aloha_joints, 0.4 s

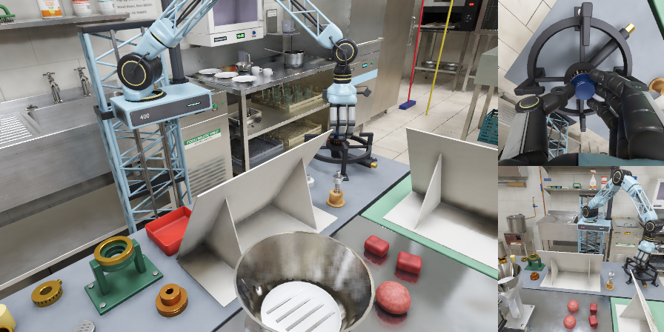R joints -48 44 -8 88 1 47 83, 629 493 119, 7 -5 -100, 75 -66 9, 33, tips 0 -22 172, 30 23 178, 0 35 179, -30 23 177. Torso joints 580. Camera 1333 -410 587, -72 50 -48, 59 80 -5
[-0.841, 0.769, -0.142, 1.537, 0.019, 0.827, 1.446, 0.22, 0.000, -0.022, 0.172, 0.030, 0.023, 0.178, 0.000, 0.035, 0.179, -0.030, 0.023, 0.177, 0.580]

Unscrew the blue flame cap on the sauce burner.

[-0.692, 0.734, 0.061, 1.598, -0.143, 0.750, 0.784, 0.12, 0.000, -0.006, 0.166, 0.030, 0.011, 0.173, 0.000, 0.014, 0.173, -0.030, 0.011, 0.173, 0.580]
